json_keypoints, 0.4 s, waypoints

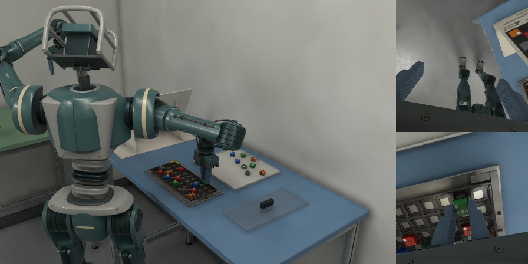R 181 -414 55, 0 1 -100, -76 -65 0, 20. L 479 251 408, 0 0 -100, 0 -100 0, 110. Base. Camera -1312 -495 910, 92 7 -40, 8 -100 0
{"right": {"points": [180.8, -414.8, 174.8, 195.7, -400.7, 54.9, 165.3, -426.9, 54.7]}, "left": {"points": [479.2, 250.6, 527.7, 479.3, 185.6, 407.7, 479.2, 315.6, 407.7]}, "base": [0.0, 0.0, 0.000]}

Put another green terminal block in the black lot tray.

{"right": {"points": [181.3, -415.1, 168.5, 194.7, -402.1, 48.6, 167.4, -425.7, 48.4]}, "left": {"points": [479.2, 250.5, 527.6, 479.3, 185.5, 407.6, 479.3, 315.5, 407.6]}, "base": [0.1, 0.1, 0.000]}
